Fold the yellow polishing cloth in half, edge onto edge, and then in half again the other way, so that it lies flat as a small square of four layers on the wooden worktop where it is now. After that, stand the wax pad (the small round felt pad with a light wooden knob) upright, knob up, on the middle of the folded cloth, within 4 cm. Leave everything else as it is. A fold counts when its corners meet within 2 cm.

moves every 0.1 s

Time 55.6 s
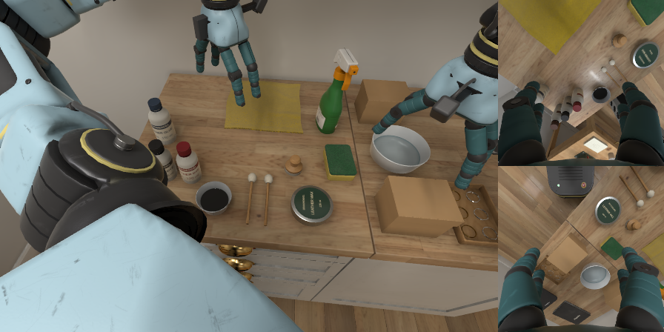C554 R566575312500600500437500578112t519434631i519566631m481566631r481434631e572516235 L490578358500600500563500422112t519566631i519434631m481434631r481566631e421541328

R500499498 L500499498t500499500i500501500m500501500r500499500
L499504501500498500500t500488500i500512500m500512500r500488500
L499512506500494500500i500512500m500512500
L499524513500489499500t500489500i500511500m500511500r500489500
L498535520500483499500t500489500i500511500m500511500r500489500
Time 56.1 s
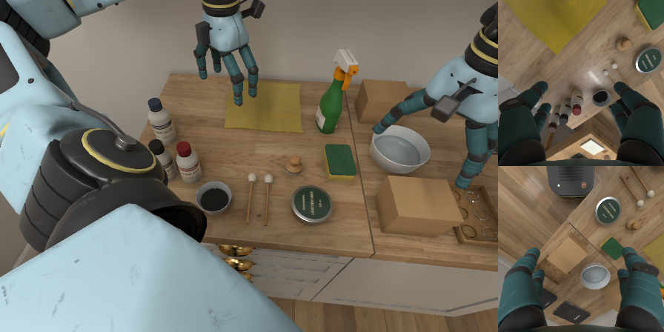C554 R566575312500600500437500578112t519434631i519566631m481566631r481434631e572516235 L490583361500600499568499427091t519553631i519446631m481446631r481554631e421540328

L498543526500479498500t500489500i500511500m500511500r500489500
L498548529500477498500t500489500i500511500m500511500r500489500
L498550530501476498500t500489500i500511500m500511500r500489500
L497550531501476498500t500489500i500511500m500511500r500489500
L497549533501476498500t500489500i500511500m500511500r500489500
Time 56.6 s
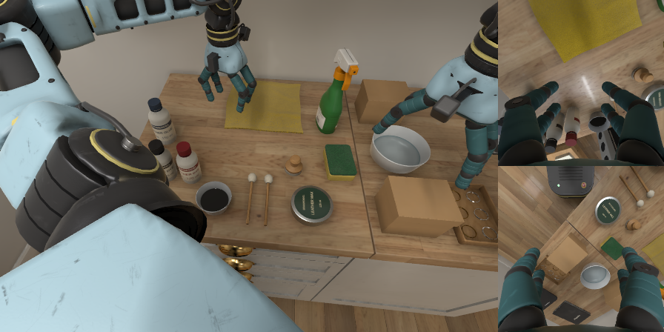C554 R566575312500600500437500578112t519434631i519566631m481566631r481434631e572516235 L489602373503600499588497452057t519535631i519462632m481462632r481538632e423543330

L497547536500475498500t500489500i500511500m500511500r500489500
L497545538500476498500t500495500i500510500m500510500r500490500
L498543539500476498500t500496500i500505500m500505500r500495500
L498538535501479498500t500497499i500503499m500503499r500497499
L498530528501482499500t500493498i500507498m500507498r500493498
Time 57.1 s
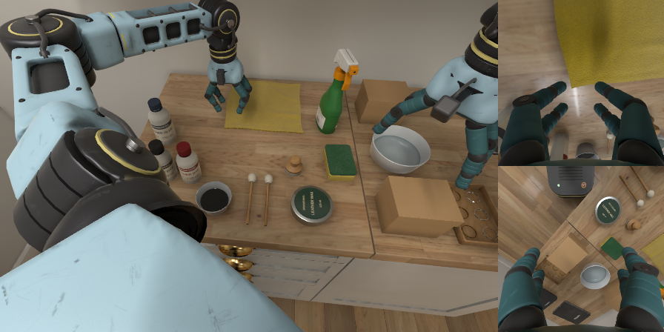C554 R566575312500600500437500578112t519434631i519566631m481566631r481434631e572516235 L488619388506600498598494482038t519526631i519472631m481472631r481528631e429554335

L499520518501488499500t500499500i500502500m500502500r500498500
L499510509
hold
hold
hold
hold
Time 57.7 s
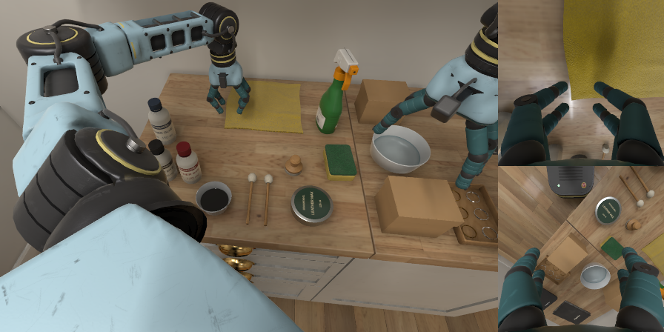C554 R566575312500600500437500578112t519434631i519566631m481566631r481434631e572516235 L488623392506600499599494490036t519526631i519474631m481474631r481526631e432558337

hold
L500498498
hold
L500498497
hold
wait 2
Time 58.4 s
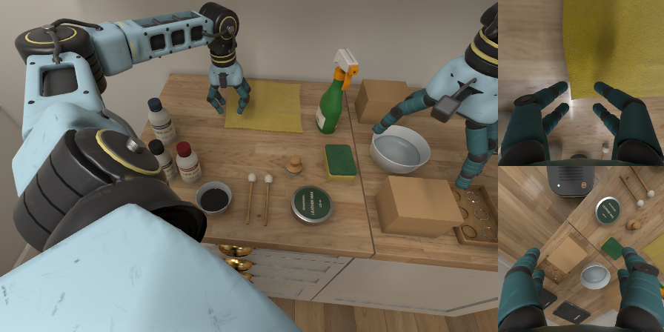C554 R566575312500600500437500578112t519434631i519566631m481566631r481434631e572516235 L488623391506600499599494490036t519526631i519474631m481474631r481526631e431558337

L501509498
L502519496500499500500
L503526496
L503525496
L502523497
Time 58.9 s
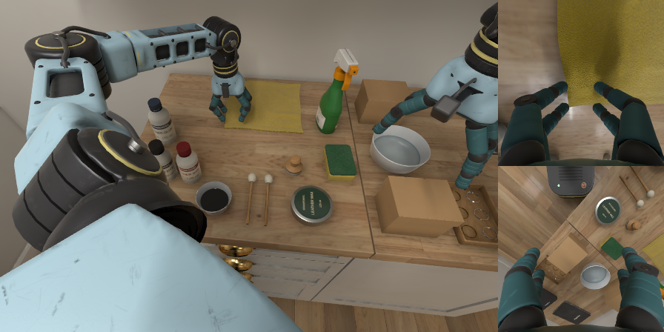C554 R566575312500600500437500578112t519434631i519566631m481566631r481434631e572516235 L489631391506600499599494491036t519526631i519474631m481474631r481526631e433560337

L500519498
L500513498
hold
hold
L500504499
Li500499500m500499500
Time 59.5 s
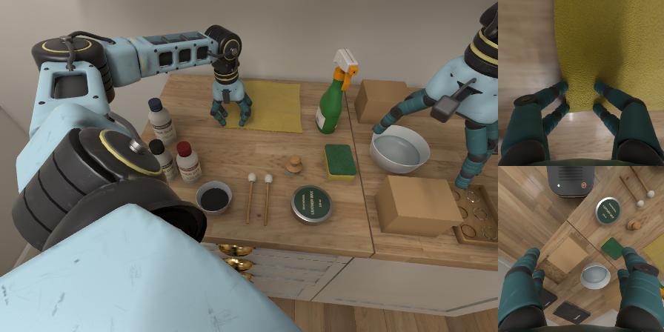C553 R566575312500600500437500578112t519434631i519566631m481566631r481434631e571516236 L489634391506600500599494491035t519526631i519475631m481475631r481526631e433562338

hold
Lt500496499i500504499m500504499r500495498
Lt500491497i500512497m500512497r500487496
L500504498t500487496i500519495m500519495r500480494
Lt500488496i500518494m500518494r500481494
Lt500494499i500509498m500509498r500490498
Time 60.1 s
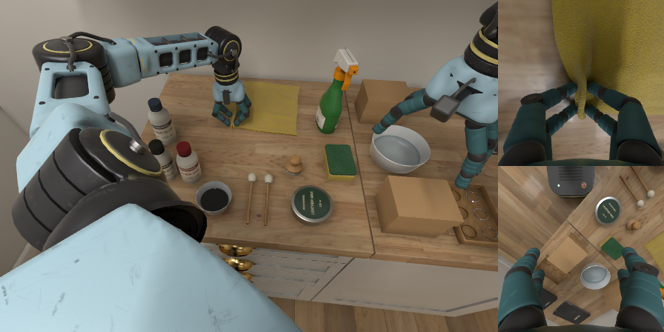C554 R566575312500600500437500578112t519434631i519566631m481566631r481434631e571516235 L489635391506600499599494491008t519514627i519490626m481489627r481511627e433562337

Lt500499501i500500501m500502501r500498501
Lt500501502i500497503m500499502r500501502
Lt500502502i500496502m500499501r500503502
Li500496502m500498501
Lt500504502i500494502m500495502r500505502
Lt500506502i500492502m500492502r500508502
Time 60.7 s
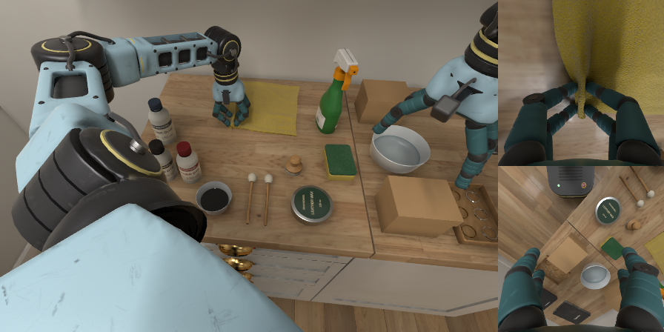C553 R566575312500600500437500578112t519434631i519566631m481566631r481434631e572516236 L489635391507600500599493491010t519514629i519488629m481487629r481512628e433562337

Lt500507502i500492502m500492502r500509502
Lt500507501i500492502m500491502r500509502
Lt500506501i500492502m500492502r500508502
Lt500499501i500500501m500500501r500499501
Lt500492498i500509498m500509498r500489497
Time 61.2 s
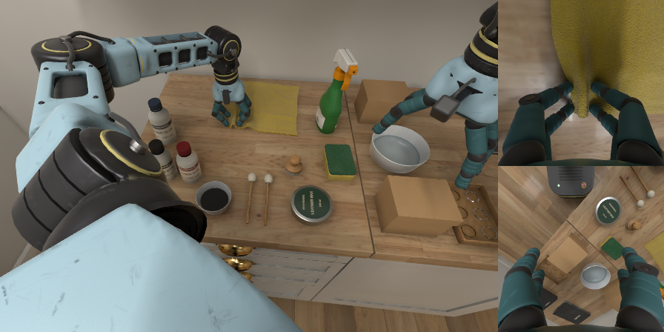C553 R566575312500600500437500578112t519434631i519566631m481566631r481434631e571516236 L489634391507600500599493491022t519521631i519482630m481483630r481520630e433562338

Lt500485495i500519493m500519493r500479492
Lt500483493i500523489m500523489r500476489
L499502499t500491497i500512495m500513495r500487495
Lt500495500i500507498m500509497r500491498
Lt500496500m500508497
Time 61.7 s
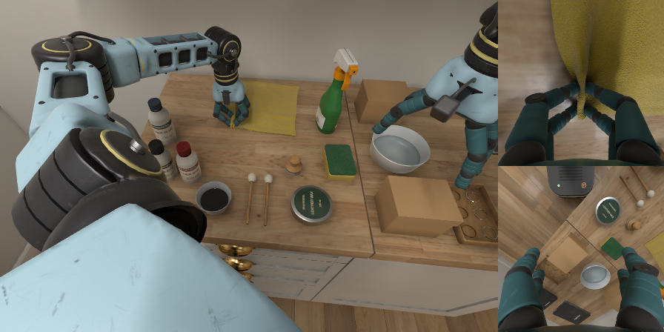C553 R566575312500600500437500578112t519434631i519566631m481566631r481434631e571516236 L489635391507600500599493491003t519511628i519491628m481491628r481510628e433562337

L499502499t500493498i500511496m500512495r500487495
Lt500487495i500519490m500520490r500480490
Lt500485493i500522487m500524487r500477487
L499503499t500482491i500526484m500527484r500473484
Li500527483m500528483r500472483
Lm500528482
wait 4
L499502499
L500495499
L501487499
L505477498
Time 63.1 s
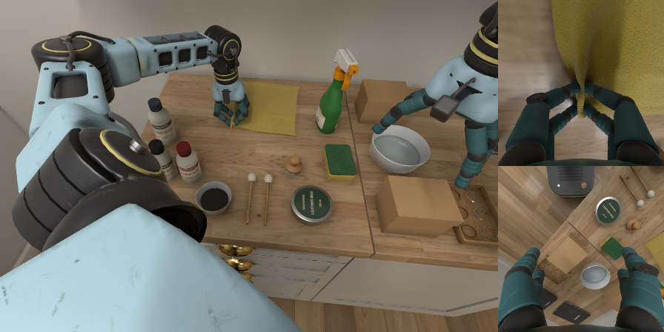C554 R566575312500600500437500578112t519434631i519566631m481566631r481434631e571516235 L489634391507600499599493491001t519510629i519492628m481491628r481510628e433562337

L508470497
L512469496
L513473497
R500500498 L510482498
L505490499
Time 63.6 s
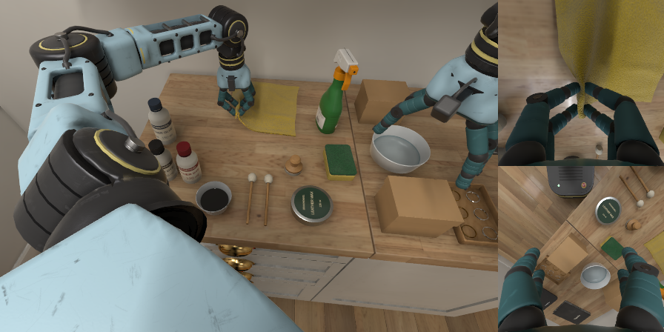C554 R566575312500600500437500578112t519434631i519566631m481566631r481434631e572516235 L493623390506600500599494491001t519510629i519492628m481491629r481510628e434561338

hold
hold
hold
hold
hold
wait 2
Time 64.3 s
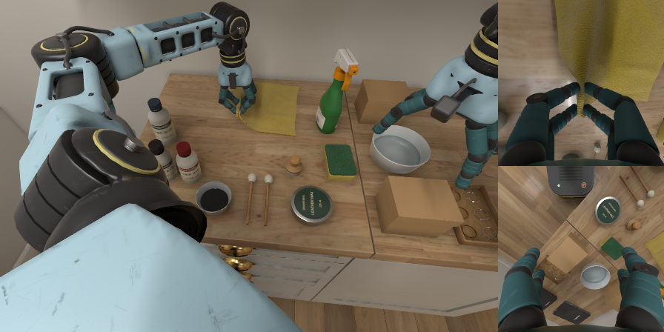C554 R566575312500600500437500578112t519434631i519566631m481566631r481434631e572516235 L494623390506600499599494491001t519510629i519492628m481491629r481510628e434561338

L507492496501502502500
L515485494501504503500
L526479492501506505500
L533480491501506505500
L537490490500504504500
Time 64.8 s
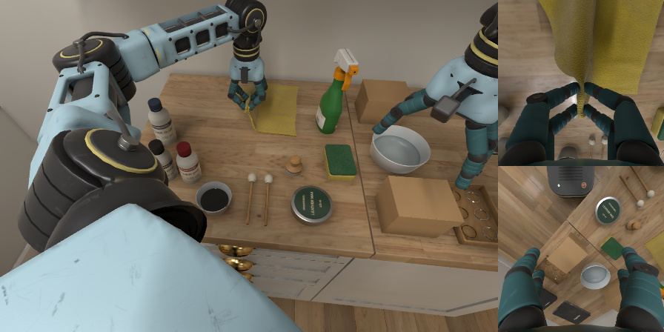C554 R566575312500600500437500578112t519434631i519566631m481566631r481434631e572516235 L501617388502600500599498485001t519510629i519492628m481491629r481510628e439564340

L537503491
L532514492500501501500
L527520493
L523523494
L521525494
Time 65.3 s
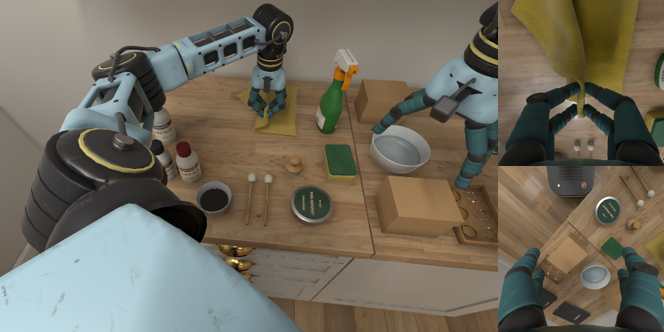C554 R566575312500600500437500578112t519434631i519566631m481566631r481434631e571516235 L513623386500600500599500484001t519510629i519492628m481491629r481509628e450571342

L520524495
L517521495
L512514496
hold
hold
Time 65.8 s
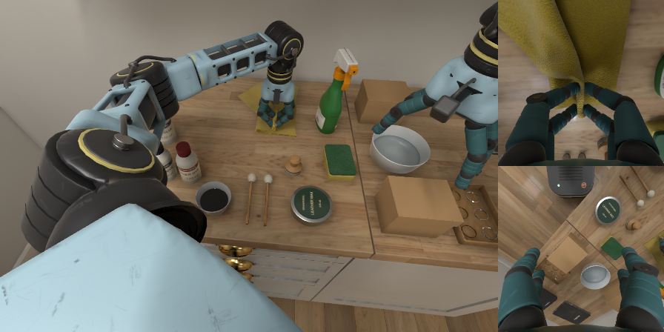C554 R565575312500600500437500578112t519434631i519566631m481566631r481434631e571516235 L519630385500600500599500484001t519510629i519492628m481491629r481509628e455575342

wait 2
Lt500485492i500524486m500525485r500475485
Lt500497498i500508495m500509495r500490495
Lt500511502i500489502m500490502r500509502
Lt500516503i500482503m500483503r500516503
Lt500517502i500480503m500481502r500518502
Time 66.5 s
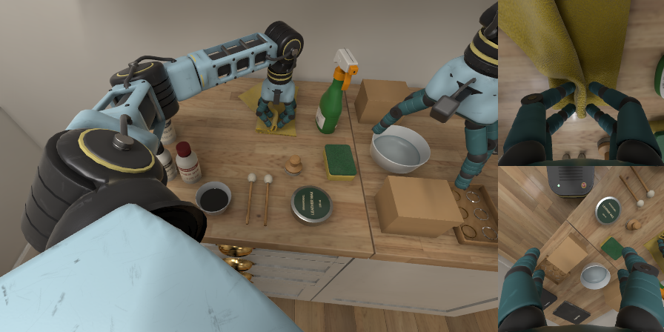C554 R566575312500600500437500578112t519434631i519566631m481566631r481434631e571516235 L519630385500600500599500484024t519521631i519481630m481481631r481519630e455575342

Lt500509501i500488502m500488501r500512501
Lt500502500i500496500m500495500r500505500
hold
L502494498m500501500
L505484498r500499500
L506477500500498500500
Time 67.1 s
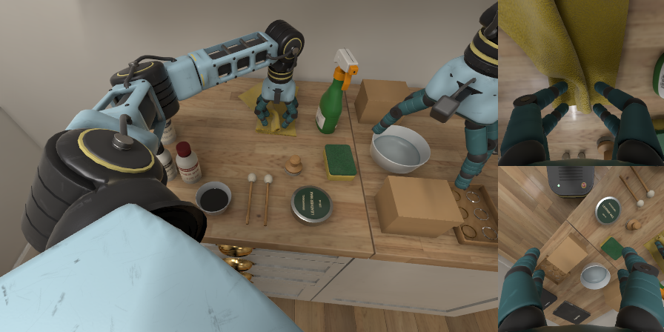C554 R566575312500600500437500578112t519434631i519566631m481566631r481434631e571516235 L519629385500600500599500484036t519526631i519474631m481474631r481527631e455575342

L503474506501493500500
L496479514501487500500
L488487522501481499500
L482493528501478498500
L479496531501476498500
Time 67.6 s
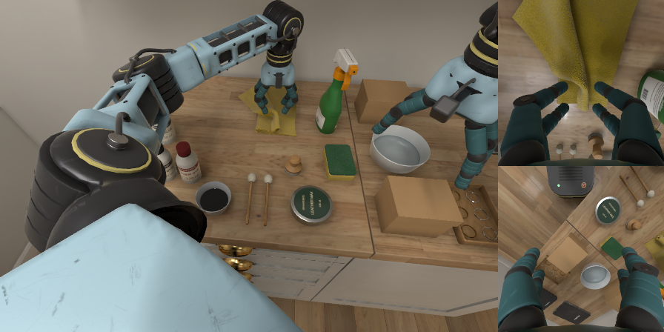C554 R565575312500600500437500578112t519434631i519566631m481566631r481434631e571516235 L517622391501600501600499501036t519526631i519474631m481474631r481526631e457572343

L478497531501475498500
L478498531501474498500
L478498531501474498500
L478497532502474498500
L477498532501475499500
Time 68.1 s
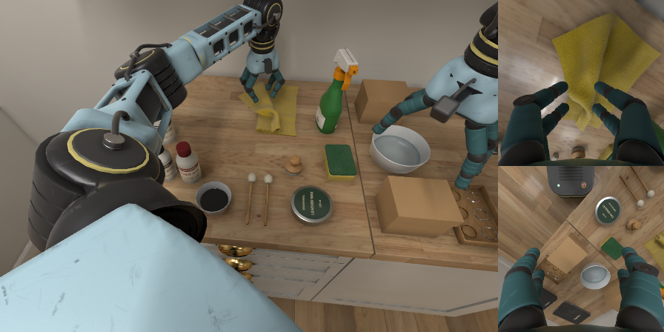C554 R566575312500600500437500578112t519434631i519566631m481566631r481434631e571516235 L509621404504600502593496536036t519526631i519474631m481474631r481526631e459571343

L477497531501475499500
L480498528501478499500
L484498522501481499500
L489499515502487499500
hold
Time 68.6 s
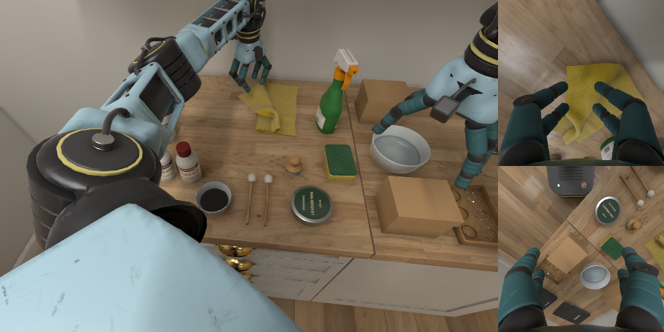C554 R566575312500600500437500578112t519434631i519566631m481566631r481434631e571516235 L502621416505600503579494562036t519526631i519474631m481474631r481526631e465567344

L497498502
hold
hold
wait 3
L499499497
L499499496
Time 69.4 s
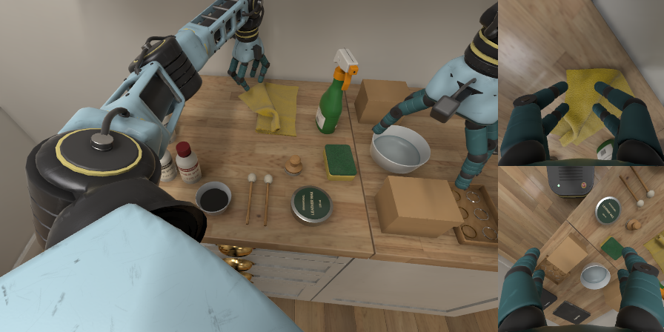C554 R566575312500600500437500578112t519434631i519566631m481566631r481434631e571516235 L501621417505600504577493563036t519526631i519474631m481474631r481526631e465567345

hold
hold
hold
hold
L498507497
L497515496500501500500
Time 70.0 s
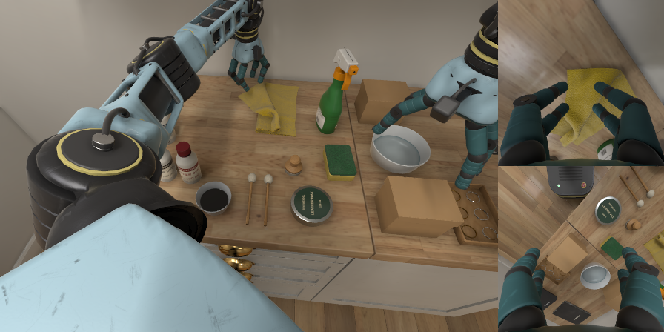C554 R566575312500600500437500578112t519434631i519566631m481566631r481434631e571516235 L501621416505600504577493563036t519526631i519474631m481474631r481526631e464568344

L496523495
L496525495500502500500
L497523496
L498520496
L499517497
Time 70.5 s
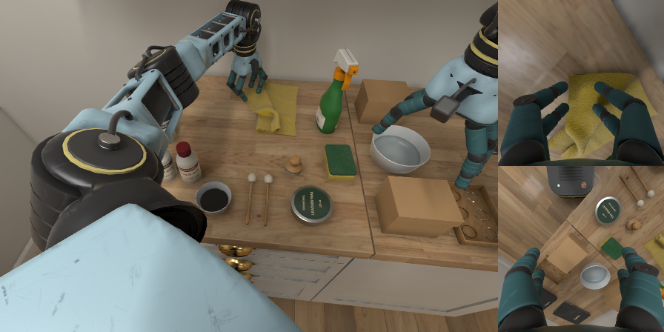C554 R566575312500600500437500578112t519434631i519566631m481566631r481434631e571516235 L500630415505600504578493562036t519526631i519474631m481474631r481526631e464571344

L499515497
L499510498
hold
L499502498
L500502498
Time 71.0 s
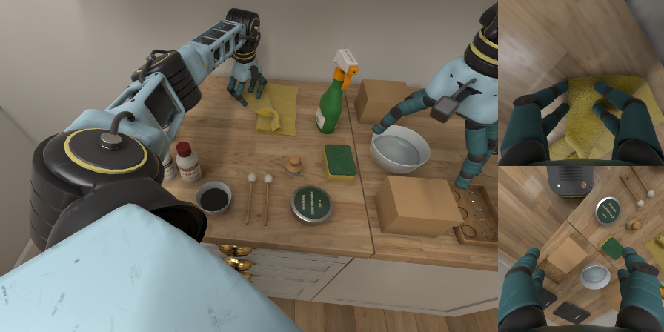C553 R566575312500600500437500578112t519434631i519566631m481566631r481434631e571516235 L500634416505600504578493562035t519526631i519475631m481475631r481526631e465572344

hold
Li500499501m500499501
Lt500497499i500504499m500504499r500495499
L500502498500500500500t500490497i500514496m500514496r500485496
Lt500484495i500523492m500523492r500477492
L500501499t500485495i500522492m500522492r500478492
Lt500492499i500511497m500511497r500489497
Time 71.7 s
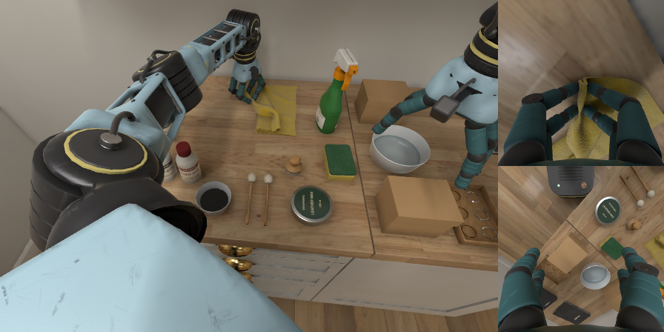C554 R566575312500600500437500578112t519434631i519566631m481566631r481434631e571516235 L500635415505600504579494562004t519513627i519492625m481490626r481510626e465572343

Lt500499501i500501501m500503500r500496500
Lt500500502i500498502m500501501r500499501
Li500499502m500501501r500499501
Lt500500501i500498502m500500501r500500501
Lt500497500i500504500m500506499r500494499
L499501498t500494499i500509497m500510497r500490497
Lt500488495i500517491m500518491r500482491
Lt500486494i500520489m500522489r500479489
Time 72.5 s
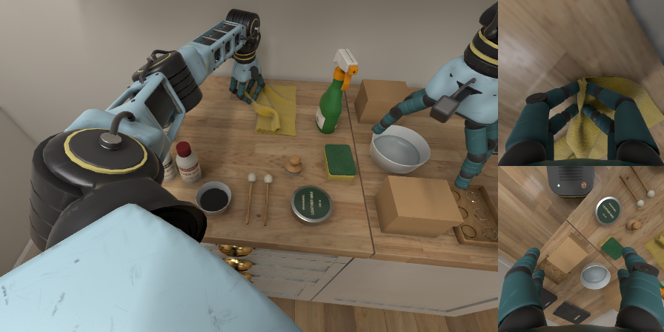C554 R565575312500600500437500578112t519434631i519566631m481566631r481434631e571516235 L500635416505600504579493562002t519510629i519492628m481491628r481509629e465572344

Lt500482491i500525485m500527484r500473484
Lt500482491i500526484m500528483r500472483
Lr500472482
L500502498i500526483
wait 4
L501497498
L504489499
L508481500
L512474500t500482490
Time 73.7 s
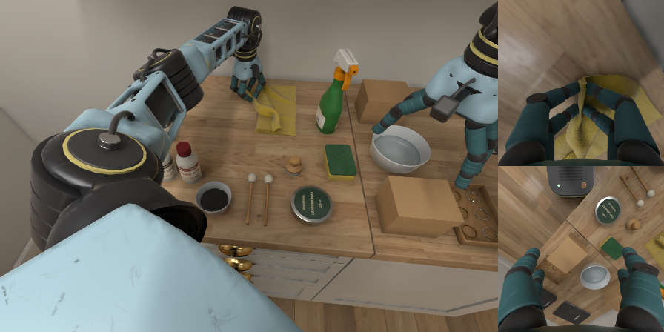C554 R566575312500600500437500578112t519434631i519566631m481566631r481434631e571516235 L501633416505600504579494562002t519510629i519492628m481491628r481509629e466571343

L514473499501503500500
L516477499503509500500
L517483500505516501500
L518488501506520501500
L519490501506522501500
